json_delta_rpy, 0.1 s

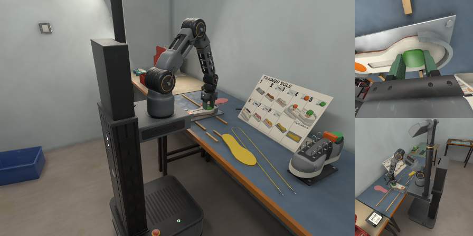R 451 93 48, 0 0 -100, 100 -6 0, 43. Base. Camera -367 -874 599, 46 76 -45, 86 -51 1

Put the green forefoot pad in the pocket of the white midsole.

{"arm": {"grip": 0.62}}
